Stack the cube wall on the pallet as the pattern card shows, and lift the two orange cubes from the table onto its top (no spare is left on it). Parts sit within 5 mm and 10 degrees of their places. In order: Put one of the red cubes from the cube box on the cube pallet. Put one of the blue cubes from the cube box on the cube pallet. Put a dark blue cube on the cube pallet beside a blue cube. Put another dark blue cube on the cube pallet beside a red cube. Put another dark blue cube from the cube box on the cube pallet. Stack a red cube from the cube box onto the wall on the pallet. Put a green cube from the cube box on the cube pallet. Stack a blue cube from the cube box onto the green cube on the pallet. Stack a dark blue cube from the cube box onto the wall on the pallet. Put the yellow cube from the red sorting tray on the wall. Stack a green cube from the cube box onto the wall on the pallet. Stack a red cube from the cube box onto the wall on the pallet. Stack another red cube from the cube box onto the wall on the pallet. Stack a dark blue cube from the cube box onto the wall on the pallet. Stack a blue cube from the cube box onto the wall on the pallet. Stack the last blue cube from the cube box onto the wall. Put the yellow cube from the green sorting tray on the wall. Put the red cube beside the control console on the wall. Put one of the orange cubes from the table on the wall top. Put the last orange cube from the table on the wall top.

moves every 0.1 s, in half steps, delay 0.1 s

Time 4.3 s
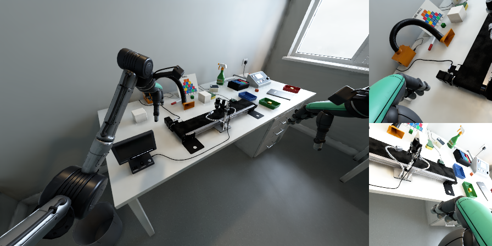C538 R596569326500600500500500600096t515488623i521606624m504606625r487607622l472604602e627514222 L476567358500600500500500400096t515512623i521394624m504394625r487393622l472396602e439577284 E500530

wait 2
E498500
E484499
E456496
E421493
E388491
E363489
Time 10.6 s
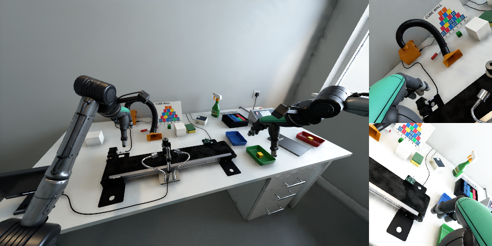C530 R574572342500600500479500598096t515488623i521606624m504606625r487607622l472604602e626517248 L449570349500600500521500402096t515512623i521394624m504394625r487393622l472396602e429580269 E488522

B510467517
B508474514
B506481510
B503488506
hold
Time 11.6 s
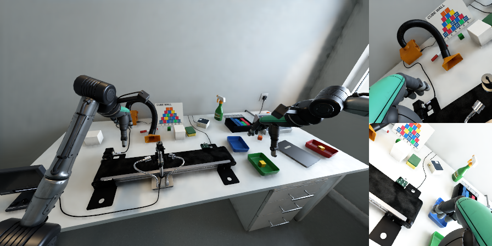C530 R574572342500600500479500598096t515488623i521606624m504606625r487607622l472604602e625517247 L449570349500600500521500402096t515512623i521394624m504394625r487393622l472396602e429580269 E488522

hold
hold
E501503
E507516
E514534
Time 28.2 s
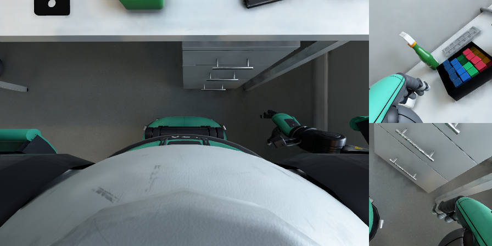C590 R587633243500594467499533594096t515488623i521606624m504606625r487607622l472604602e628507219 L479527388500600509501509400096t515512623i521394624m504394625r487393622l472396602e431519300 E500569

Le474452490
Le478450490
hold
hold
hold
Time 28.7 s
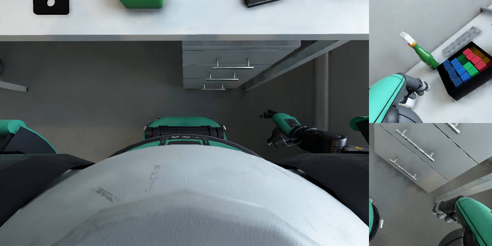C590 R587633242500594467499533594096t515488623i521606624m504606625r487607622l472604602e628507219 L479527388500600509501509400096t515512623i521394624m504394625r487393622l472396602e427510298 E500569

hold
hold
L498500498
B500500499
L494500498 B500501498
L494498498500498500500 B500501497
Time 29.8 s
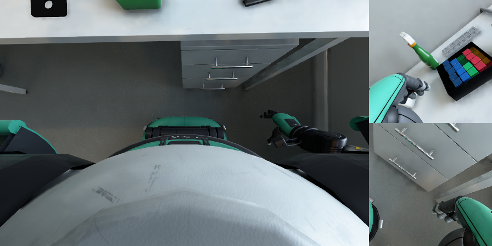C590 R587633242500594467499533594096t515488623i521606624m504606625r487607622l472604602e628507219 L476526387500600509503509400096t515512623i521394624m504394625r487393622l472396602e424510298 E500569

L480500496 B500503491
L480498496500496500500e486494494 B500503490
L478500496500496500500 B499503488
L478498496500494500500 B499504488
L474500492500494500500 B500504486
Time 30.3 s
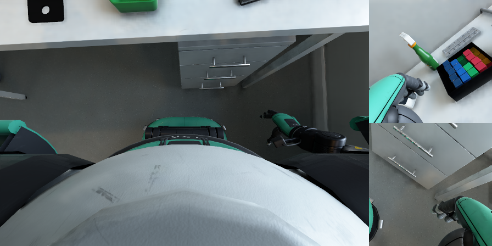C590 R587634243500594467499533594096t515488623i521606624m504606625r487607622l472604602e628507219 L471527387500600509507509401096t515512623i521394624m504394625r487393622l472396602e420511297 E500569

L470498494500494500500 B500504486
L470502494500494500500 B500505485
L470500492500494500500 B499505484
L468496491500494500500 B500505483
L466498493498494500500 B500505482
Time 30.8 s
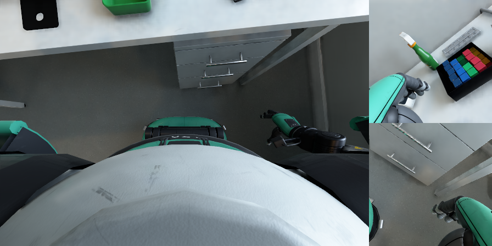C590 R587633243500594467499533594096t515488623i521606624m504606625r487607622l472604602e629507220 L464527385499600509511509401096t515512623i521394624m504394625r487393622l472396602e416511295 E500569

L466498492500492500500 B500506482
L462500490500492500500 B499506481
L460498489500492500500 B499506480
L462498487500492500500 B500506479
L461500490500492500500e473496485 B500507478
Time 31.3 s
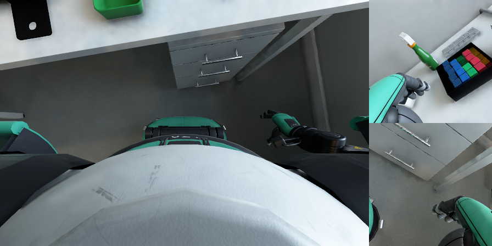C590 R587633243500594467499533594096t515488623i521606624m504606625r487607622l472604602e628507219 L454527382499600509519509402096t515512623i521394624m504394625r487393622l472396602e410513292 E500569

L460502486498492500500 B500507478
L456498484498492500500 B500507477
L456498483500490500500 B500507477
L457498486500490502500 B499507476
L455500484500490502500 B499507476
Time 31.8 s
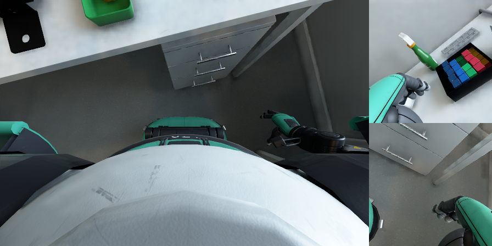C590 R587634243500594467499533594096t515488623i521606624m504606625r487607622l472604602e628508219 L444527379498600508526509404096t515512623i521394624m504394625r487393622l472396602e403513287 E500569

L454498480500490500500 B500508475
L454500478500490500500 B500508474
L453502481498490500500 B500508474
L453500480498490500500 B499508474
L454496477500490500500 B499508474
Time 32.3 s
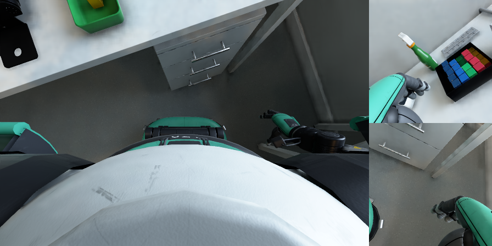C590 R587634243500594467499533594096t515488623i521606624m504606625r487607622l472604602e628508219 L432527373497600508534509406096t515512623i521394624m504394625r487393622l472396602e396514282 E500569

L454500474500490500500 B499508473
L454498474500490500500 B500508473
L453500475500490500500e473496471 B500508473
L453500474500490500500 B500508473
L454498473500490500500 B500509473
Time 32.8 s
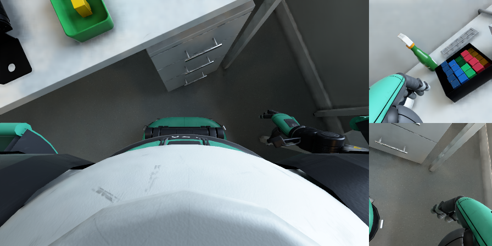C590 R587634243500594467499533594096t515488623i521606624m504606625r487607622l472604602e629508219 L421528367496600508542509410096t515512623i521394624m504394625r487393622l472396602e389515274 E500569

L456500470498488500500 B500509472
L454500471498488500500 B499508472
L455500469500490500500 B499508472
L456498468500490500500 B500508473
L456498469500490500500 B500508473
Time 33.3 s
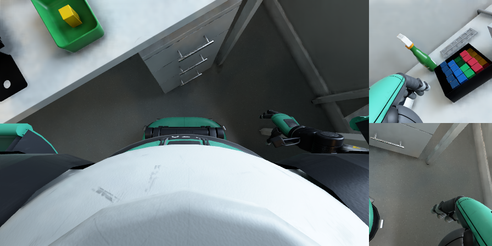C590 R587634243500594467499533594096t515488623i521606624m504606625r487607622l472604602e628508220 L410528359496600508551509414096t515512623i521394624m504394625r487393622l472396602e383516267 E500569

L458500468498488500500 B500508473
L460500466500488500500 B499509473
L461496465500490500500 B500509473
L458500466500490500500 B499508473
L460498469498490500500 B500507474
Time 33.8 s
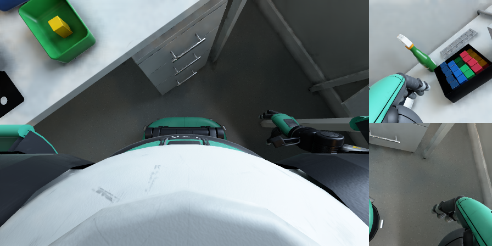C590 R587634243500594467499533594096t515488623i521606624m504606625r487607622l472604602e629508220 L400528351495600508559509419096t515512623i521394624m504394625r487393622l472396602e379517258 E500569

L466502466498490500500 B499508474
L466498464500490500500 B500508475
L463500465500490500500 B499508475
L464498466500490500500 B500507476
L470500468498490500500 B500507475
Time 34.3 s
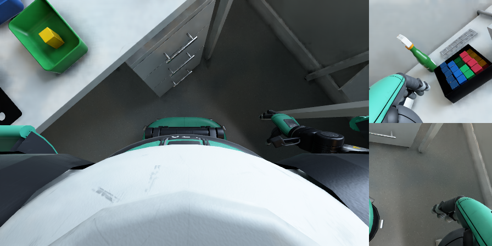C590 R587634243500594467499533594096t515488623i521606624m504606625r487607622l472604602e629508220 L391528342494600507565509425096t515512623i521394624m504394625r487393622l472396602e376517249 E500569

L470498464500490500500 B500507476
L470500466500492500500 B499507477
L469498465500492500500 B499507478
L473498467498492500500 B500507478
L474500469498492500500 B500507479
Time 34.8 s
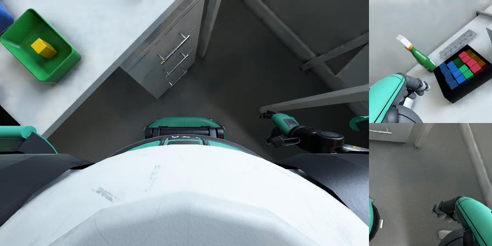C590 R587634243500594467499533594096t515488623i521606624m504606625r487607622l472604602e629508221 L385528334494600507571509430096t515512623i521394624m504394625r487393622l472396602e374517241 E500569

L478502470500492500500 B500506480
L478500468500492500500 B500506480
L479496469500492500500e497506474 B500506481
L479498473500494500500 B499505482
L479502475500494500500 B499505483
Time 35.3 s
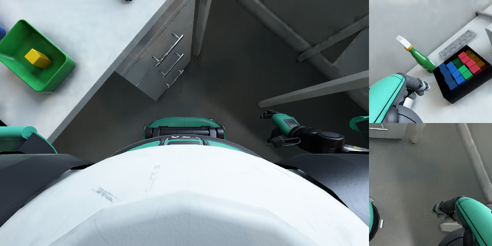C590 R587633242500594466499534594096t515488623i521606624m504606625r487607622l472604602e628507219 L379527325494600506575509435096t515512623i521394624m504394625r487393622l472396602e373517233 E500569

L482496472500494500500 B500505483
L484498472500494500500 B500505484
L484502476498494500500 B500504486
L487500478498494500500 B500504487
L487498478500494500500e499506486 B500504487
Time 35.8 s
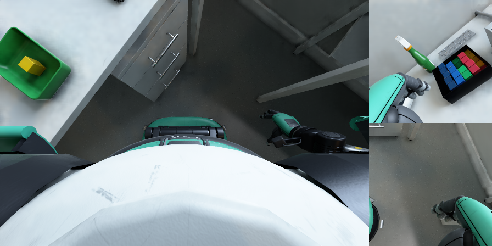C590 R587633243500594467499533594096t515488623i521606624m504606625r487607622l472604602e628507219 L375527319493600505579509439096t515512623i521394624m504394625r487393622l472396602e373516227 E500569

L488500480 B499504488
L488500482500496500500 B500503489
L490498484500496500500 B500503490
L494498486500496500500 B500503491
L494500486 B499502492
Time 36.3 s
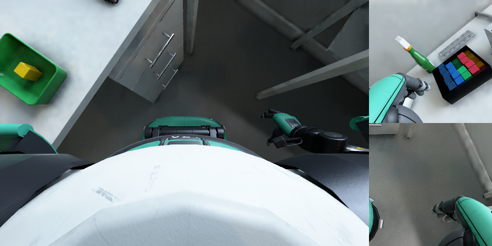C590 R587633242500594467499533594096t515488623i521606624m504606625r487607622l472604602e628506218 L372526314493600505581509442096t515512623i521394624m504394625r487393622l472396602e373517222 E500569

L492498486500498500500 B500502494
L496498490500498500500 B500502495
L496500494500498500500 B500502495
L496502496
L498498494500498500500 B500500497
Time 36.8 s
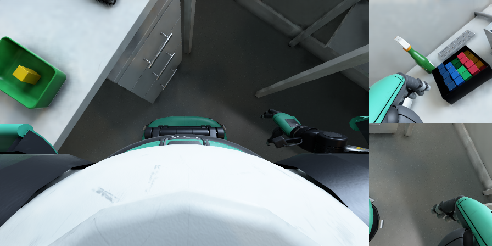C590 R587633242500594467499533594096t515488623i521606624m504606625r487607622l472604602e628506219 L371526312493600505582509443096t515512623i521394624m504394625r487393622l472396602e374517220 E500569

hold
hold
hold
hold
B502503500
B507511500
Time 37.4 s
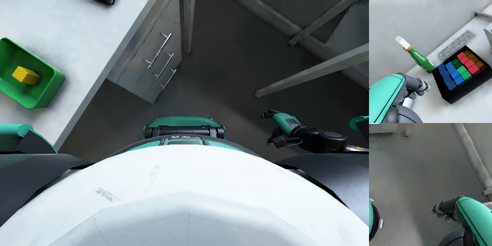C590 R587633242500594467499533594096t515488623i521606624m504606625r487607622l472604602e628506219 L371526311493600505582509444096t515512623i521394624m504394625r487393622l472396602e373517220 E500569

B512519500
B512520499
B507512500
hold
B500501500
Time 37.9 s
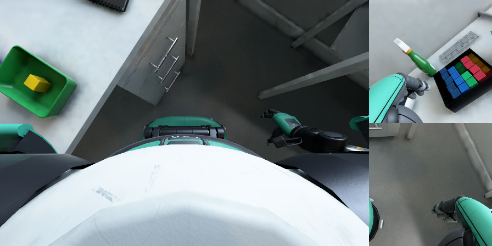C591 R587632242501594466499534594096t515488623i521606624m504606625r487607622l472604602e629506218 L371527311494600505582508444096t515512623i521394624m504394625r487393622l472396602e375516219 E500569

B501502499
B502504500
B503505500
B503505500
B504505500
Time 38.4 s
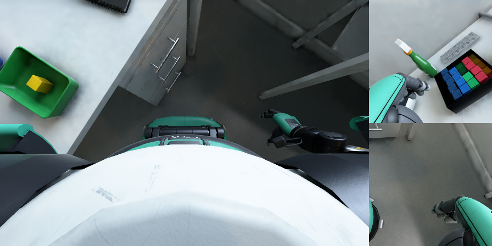C590 R587632242500594467499533594096t515488623i521606624m504606625r487607622l472604602e628506219 L371526311493600505582509444096t515512623i521394624m504394625r487393622l472396602e374517220 E500569

B504506500
B504508500
B505508500
B505509500
B506509499
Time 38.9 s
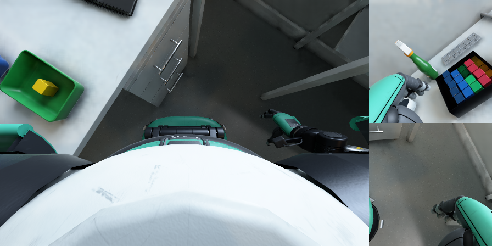C590 R587633242500594467499533594096t515488623i521606624m504606625r487607622l472604602e628506219 L371526311493600505582509444096t515512623i521394624m504394625r487393622l472396602e374517220 E500569

B505509500
B506509500
B506510500
B506510499
B506510500
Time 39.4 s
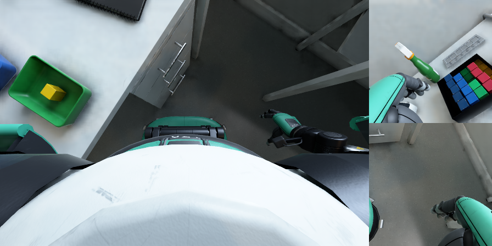C590 R587633242500594467499533594096t515488623i521606624m504606625r487607622l472604602e628506219 L371526311493600505582509444096t515512623i521394624m504394625r487393622l472396602e373517220 E500569

B506510500
B506510500
B505509500
B506509500
B505509500
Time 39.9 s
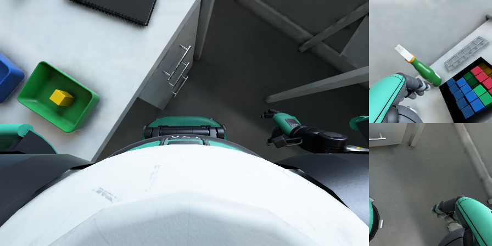C590 R587633242500594467499533594096t515488623i521606624m504606625r487607622l472604602e628506219 L371526311493600505582509444096t515512623i521394624m504394625r487393622l472396602e373517220 E500569

B505508499
B504507500
B505507500
B504507500
B503505499
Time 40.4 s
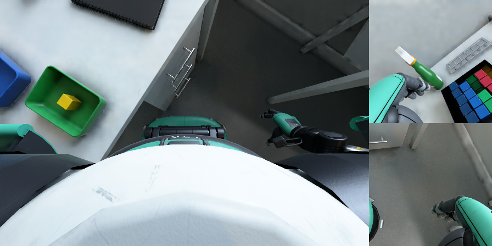C590 R587633242500594467499533594096t515488623i521606624m504606625r487607622l472604602e628506219 L371526311493600505582509444096t515512623i521394624m504394625r487393622l472396602e373517220 E500569

B502504500
B502503500
B502503500
hold
hold
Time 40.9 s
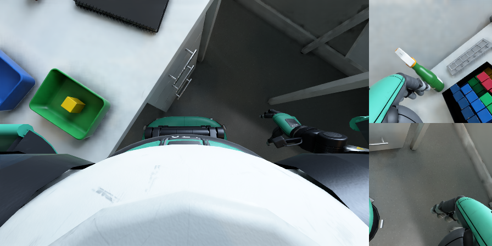C590 R587633242500594467499533594096t515488623i521606624m504606625r487607622l472604602e628506219 L371526311493600505582509444096t515512623i521394624m504394625r487393622l472396602e373517220 E500569

hold
B501501500
B501503500
B502504500
B502504500
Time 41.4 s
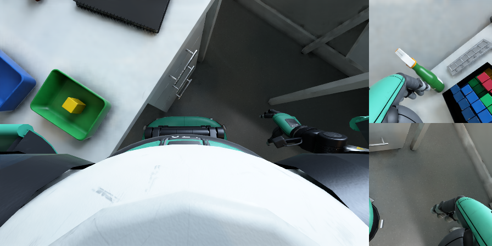C590 R587633242500594467499533594096t515488623i521606624m504606625r487607622l472604602e628506219 L371526311493600505582509444096t515512623i521394624m504394625r487393622l472396602e373517220 E500569

B503504500
B503504500
B503504500
B502504500
B502504500
